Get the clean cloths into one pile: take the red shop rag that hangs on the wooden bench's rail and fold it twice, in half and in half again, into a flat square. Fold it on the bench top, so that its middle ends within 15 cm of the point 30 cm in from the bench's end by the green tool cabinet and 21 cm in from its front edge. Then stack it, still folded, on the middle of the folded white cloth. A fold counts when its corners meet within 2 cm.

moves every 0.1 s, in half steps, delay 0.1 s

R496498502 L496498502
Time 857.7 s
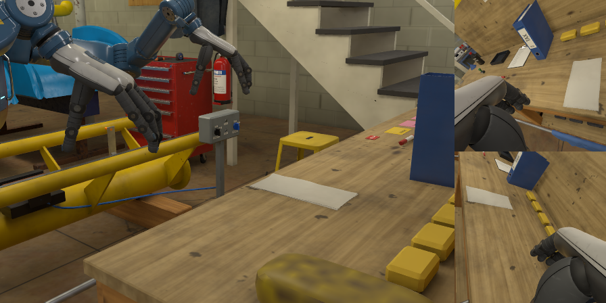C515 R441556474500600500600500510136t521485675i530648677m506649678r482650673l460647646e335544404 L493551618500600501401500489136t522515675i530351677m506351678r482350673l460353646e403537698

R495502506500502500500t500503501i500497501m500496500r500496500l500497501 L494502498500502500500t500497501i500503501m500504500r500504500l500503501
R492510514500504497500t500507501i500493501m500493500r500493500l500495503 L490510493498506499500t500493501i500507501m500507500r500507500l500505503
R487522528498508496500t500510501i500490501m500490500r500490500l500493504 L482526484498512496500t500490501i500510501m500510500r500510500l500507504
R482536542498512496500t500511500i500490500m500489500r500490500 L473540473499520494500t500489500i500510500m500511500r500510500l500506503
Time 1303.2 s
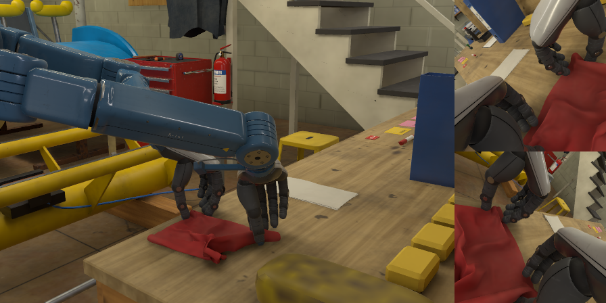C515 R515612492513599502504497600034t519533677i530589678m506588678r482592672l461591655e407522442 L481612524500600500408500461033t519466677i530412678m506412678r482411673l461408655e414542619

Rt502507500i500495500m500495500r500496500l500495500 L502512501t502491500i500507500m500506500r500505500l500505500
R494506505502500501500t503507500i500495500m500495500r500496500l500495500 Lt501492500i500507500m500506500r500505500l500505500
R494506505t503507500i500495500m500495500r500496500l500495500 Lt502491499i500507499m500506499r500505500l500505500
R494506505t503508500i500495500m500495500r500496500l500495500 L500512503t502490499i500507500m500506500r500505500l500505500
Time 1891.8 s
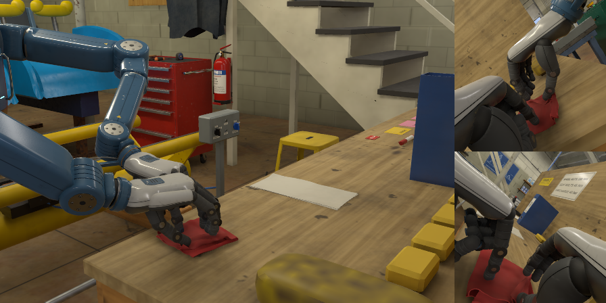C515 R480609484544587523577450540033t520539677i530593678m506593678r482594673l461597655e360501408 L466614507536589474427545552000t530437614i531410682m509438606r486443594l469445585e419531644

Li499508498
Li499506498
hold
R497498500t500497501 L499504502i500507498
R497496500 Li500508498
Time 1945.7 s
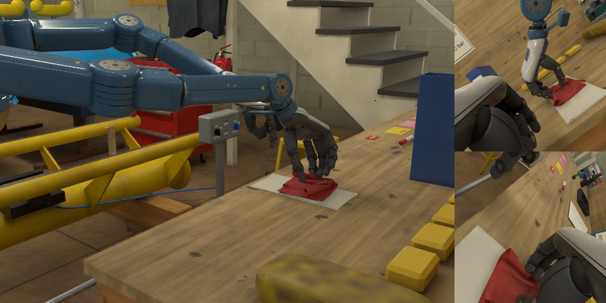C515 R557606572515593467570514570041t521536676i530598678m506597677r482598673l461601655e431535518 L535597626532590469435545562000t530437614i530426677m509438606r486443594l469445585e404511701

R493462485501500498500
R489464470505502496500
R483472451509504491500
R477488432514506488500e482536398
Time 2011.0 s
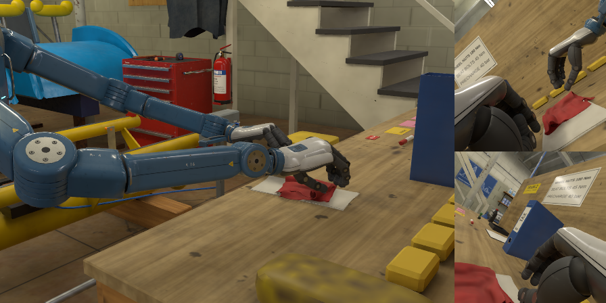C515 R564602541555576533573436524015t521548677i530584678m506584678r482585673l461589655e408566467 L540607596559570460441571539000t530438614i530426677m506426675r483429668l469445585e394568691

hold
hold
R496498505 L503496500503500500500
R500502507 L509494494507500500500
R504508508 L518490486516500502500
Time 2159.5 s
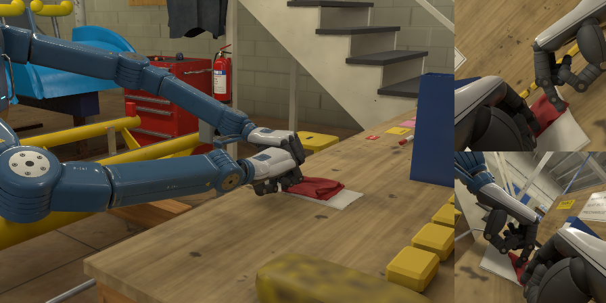C515 R538615560545579542562439549000t531564615i530575677m508563606r486557594l469554586e401571460 L548613583548583472438555556000t530438614i530425677m508453617r488456604l469445585e412542672

R494496501
R494498501
R494498501
hold
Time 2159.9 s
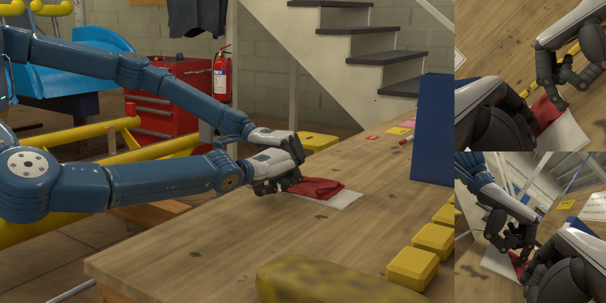C515 R538615560545579542562439549000t531564615i530575677m508563606r486557594l469554586e401572460 L548613583548583472438555556000t530438614i530425677m508453617r488456604l469445585e412542672

hold
R495494504
R495492504
R496488505
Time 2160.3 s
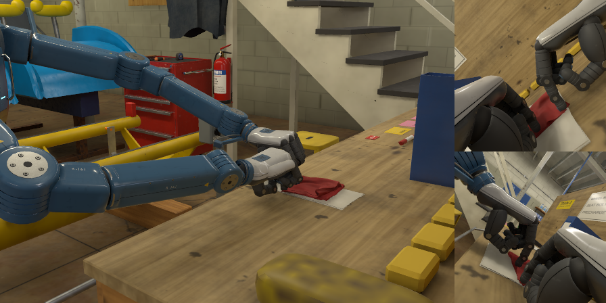C515 R538615560545579542562439549000t531564615i530575677m508563606r486557594l469554586e401572459 L548613583548583472438555556000t530438614i530425677m508453617r488456604l469445585e412542672

R498484506
R499484509
R501488513
R501492516
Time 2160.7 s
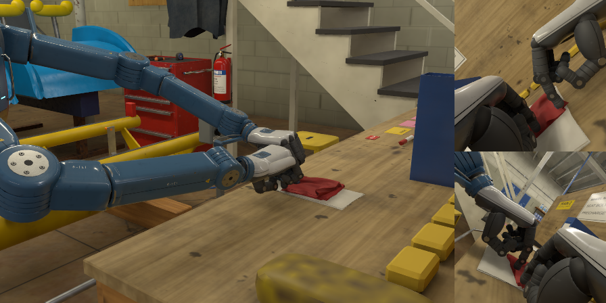C515 R538613561545579542562439549000t531564615i530574677m508563606r486557594l469554586e401571460 L548613583548583472438555556000t530438614i530425677m508453617r488456604l469445585e412542672

R501494516
R501496513
R499496509
hold
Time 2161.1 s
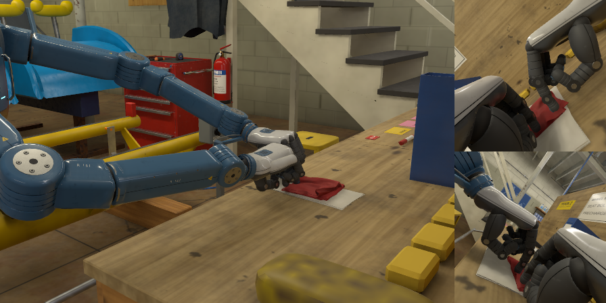C515 R540612563545579542562439549000t531564615i530574677m508563606r486557594l469554586e403571462 L548613583548583472438555556000t530438614i530425677m508453617r488456604l469445585e412542672

hold
R495498504
R495500504
R495502504
R496504502
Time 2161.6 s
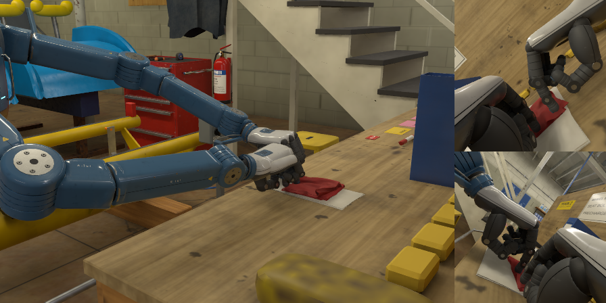C515 R540613563545579542562439549000t531564615i530574677m508563606r486557594l469554586e403571462 L548613583548583472438555556000t530438614i530425677m508453617r488456604l469445585e412542672

R496504502
R496504502
R498502503
R498500503
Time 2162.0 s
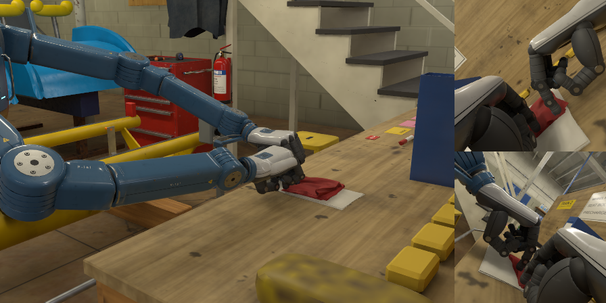C515 R540614563545579542562439549000t531564615i530574677m508563606r486557594l469554586e403572463 L548613583548583472438555556000t530438614i530425677m508453617r488456604l469445585e412542672

R495500504
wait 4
R496498502
R494498501
R493498500
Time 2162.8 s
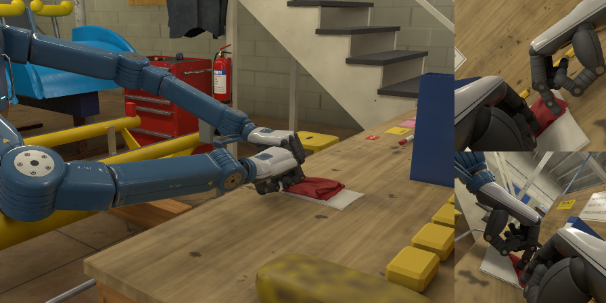C515 R540615563545579542562439548000t531564615i530574677m508563606r486557594l469554586e403572463 L548613583548583472438555556000t530438614i530425677m508453617r488456604l469445585e412542672

R493498500
R493498500
R493498500
R493498500
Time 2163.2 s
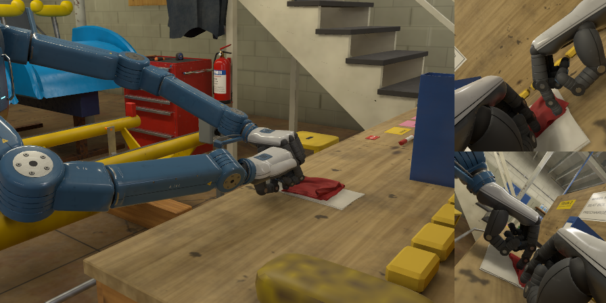C515 R539615562545579542562439548000t531564615i530576677m508563606r486557594l469554586e402572462 L548613583548583472438555556000t530438614i530425677m508453617r488456604l469445585e412542672

R493498500
hold
R494496501
hold
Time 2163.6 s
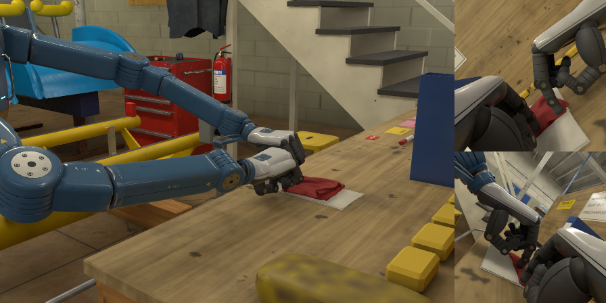C515 R539615562545579542562439548000t531564615i530576678m508563606r486557594l469554586e402572461 L548613583548583472438555556000t530438614i530425677m508453617r488456604l469445585e412542672

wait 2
R496498502
hold
R494498501
R493498500
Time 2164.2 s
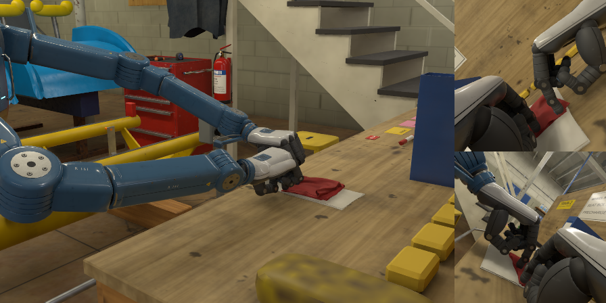C515 R539615562545579542562439549000t531564615i530576678m508563606r486557594l469554586e402572461 L548613583548583472438555556000t530438614i530425677m508453617r488456604l469445585e412542672

R493498500
R493498500
R493498500
R493498500
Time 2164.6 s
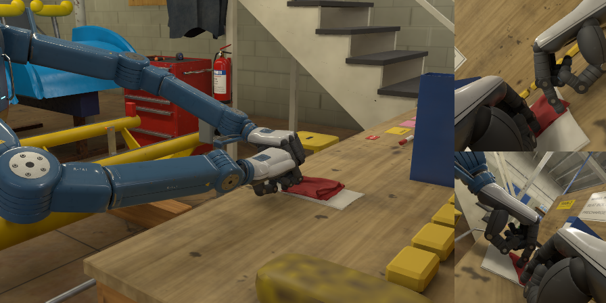C515 R538615561545579542562438548000t531564615i530577678m508563606r486557594l469554586e401572461 L548613583548583472438555556000t530438614i530425677m508453617r488456604l469445585e412542672

R493498500
hold
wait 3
R494496501
R494492501
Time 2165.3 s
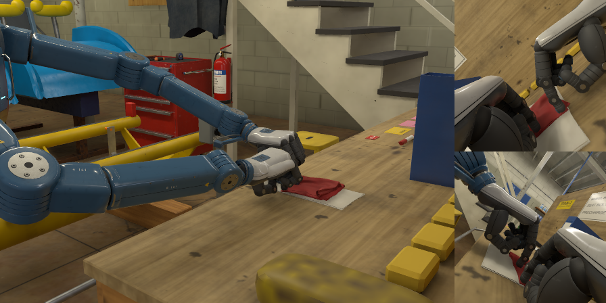C515 R538615561545579542562438548000t531564615i530577678m508563606r486557594l469554586e401572460 L548613583548583472438555556000t530438614i530425677m508453617r488456604l469445585e412542672

R494488501
R494484501
R495480496501502498500e506492499
R497478490503504500500
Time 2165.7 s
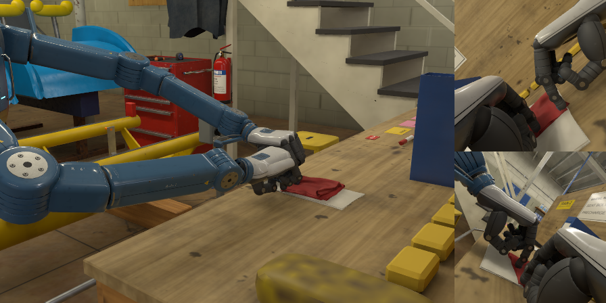C515 R537614560545579542562439549000t531564615i530574677m508563606r486557594l469554586e401571459 L548613583548583472438555556000t530438614i530425677m508453617r488456604l469445585e412542672

R496478485503504500500
R495478479504502498500
R496480478506502499500
R497482483504504501500
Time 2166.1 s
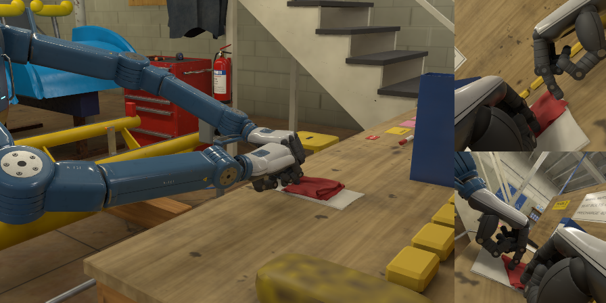C515 R538610556547577542563437546000t531564615i530574677m508563606r486557594l469554586e399570456 L548613583548583472438555556000t530438614i530425677m508453617r488456604l469445585e412542672

R495486494
R496492499
hold
hold
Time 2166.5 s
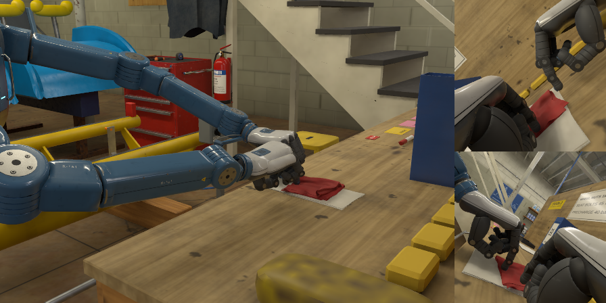C515 R538607553547577543564436543000t531564615i530574677m508563606r486557594l469554586e399569454 L548613583548583472438555556000t530438614i530425677m508453617r488456604l469445585e412542672

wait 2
L498498503
L498494503
L496492502
L496490502
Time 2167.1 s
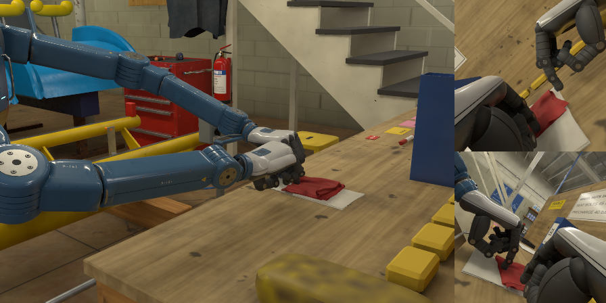C515 R538608553547577543564436543000t531564615i530574677m508563606r486557594l469554586e399569454 L548613583548583472438555556000t530438614i530425677m508453617r488456604l469445585e412542672

L496488502
L496486502
L496488502
L496492502
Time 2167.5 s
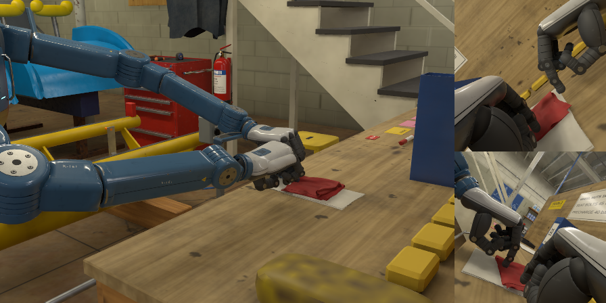C515 R538608553547577543564436543000t531564615i530574677m508563606r486557594l469554586e399569454 L548611583549583472438555556000t530438614i530426677m508453617r488456604l469445585e412540673

L496496502
hold
hold
L494496505
L491494509
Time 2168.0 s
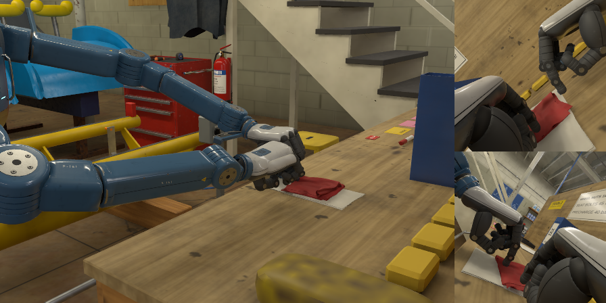C515 R538608553547577543564436543000t531564615i530574677m508563606r486557594l469554586e399569454 L548610583548583472438555556000t530438614i530426677m508453617r488456604l469445585e413540674

L486492517
L482490522
L481488526
L482490522
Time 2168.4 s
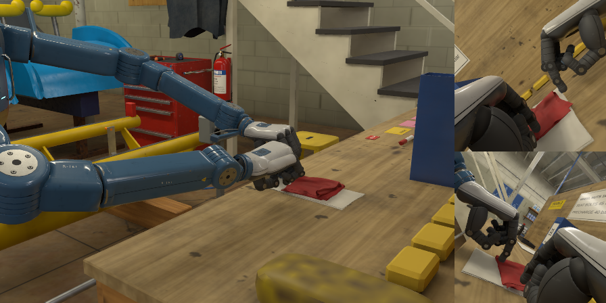C515 R538608553547577543564436543000t531564615i530574677m508563606r486557594l469554586e399569454 L545609587549583472438555556000t530438614i530426677m508453617r488456604l469445585e411539679

L486492517
L490494510
L494496508
hold
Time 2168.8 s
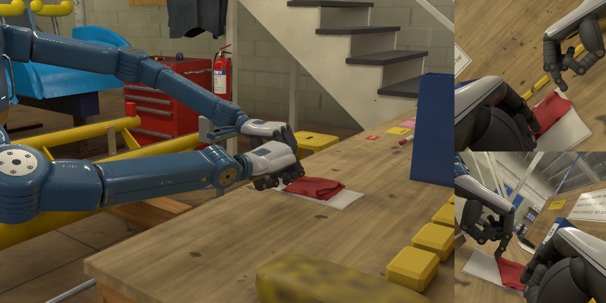C515 R538608553547577543564436543000t531564615i530574677m508563606r486557594l469554586e399569454 L543608590549583472438555556000t530438614i530426677m508453617r488456604l469445585e410538684

hold
hold
R502494501502500497500
R512494501502498494500
R523492502503498492500
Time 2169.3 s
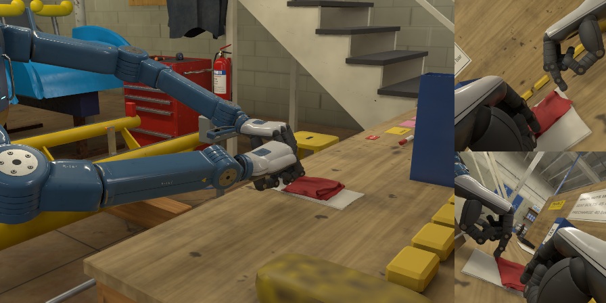C515 R539607553548576544563435543000t531564615i530574677m508563606r486557594l469554586e399569454 L543608590548583472438555556000t530438614i530426677m508453617r488456604l469445585e410538684

R530492502505498489500
R536494499507496487500
R542494496506496485500
R548494495507496483500
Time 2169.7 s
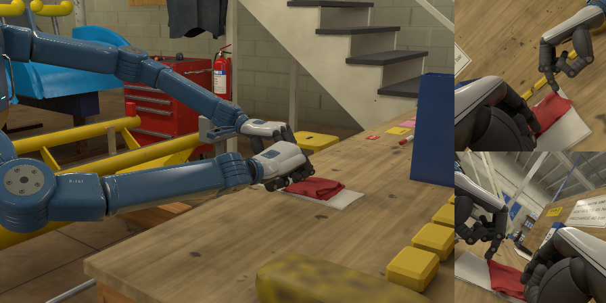C515 R546606553551571548557430542000t531564615i530574677m508563606r486557594l469554586e398581466 L543608590548583472438555556000t530438614i530426677m508453617r488456604l469445585e410538684

R551498495508498481500
R550496496507498483500
R546496498506498485500
R537492500505498486500
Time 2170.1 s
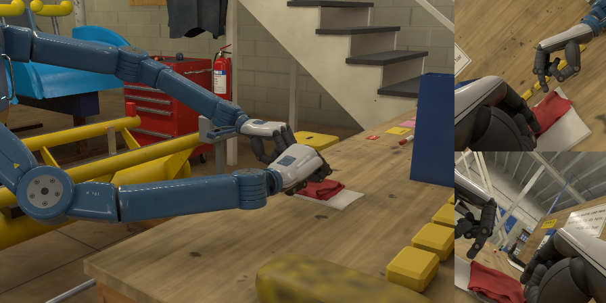C515 R558606552557561555547421540000t531564615i530574677m508563606r486557594l469554586e403587487 L543608590548583472438555556000t530438614i530426677m508453617r488456604l469445585e410538684

R523496502504498491500 L497496500
R513494502502500494500
hold
hold
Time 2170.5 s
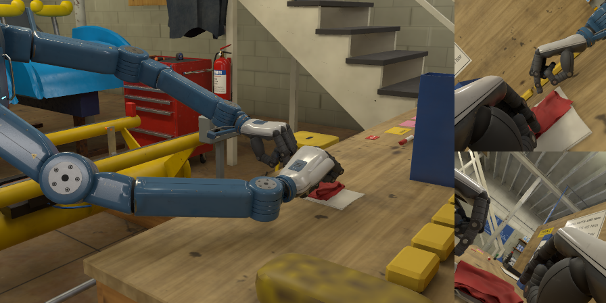C515 R564605553561554559539416537000t531564615i530574677m508563606r486557594l469554586e410582498 L543608590548583472438555556000t530438614i530426677m508453617r488456604l469445585e410538684

hold
hold
hold
R498496496 L497498500
R497496493
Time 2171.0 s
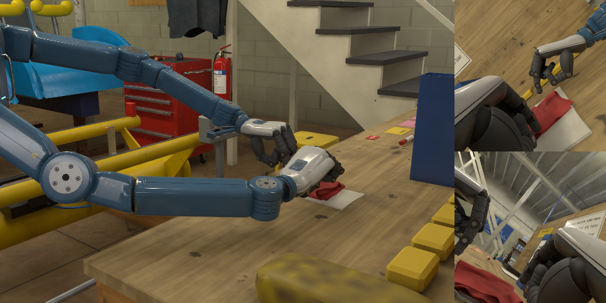C515 R564605553561554558539416537000t531564615i530574677m508563606r486557594l469554586e409582498 L543608590548583472438555556000t530438614i530426677m508453617r488456604l469445585e410538684

hold
hold
hold
R493496500496502505500
